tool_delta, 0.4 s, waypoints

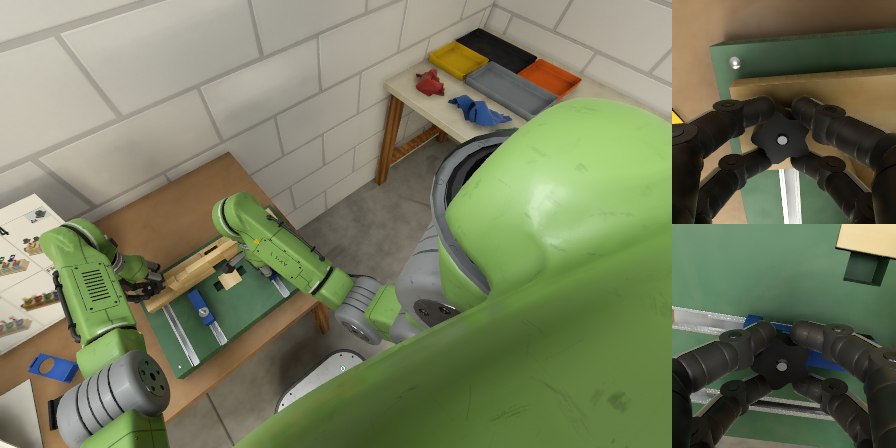R -188 739 302, 0 100 0, -77 0 64, 8, tips 19 -12 144, 18 12 145, -18 13 145, -18 -14 146. L -478 737 238, 0 100 0, 83 0 55, 9, tips 19 12 146, 18 -13 146, -18 -14 146, -18 13 146. Base. Camera 818, 0 86 50, 100 0 0

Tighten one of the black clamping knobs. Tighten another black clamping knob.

R499500499500500576492t499508496i500485493m500485493r500518492 L500500499500500576491t499488495i500517492m500516493r500483492 B500500500
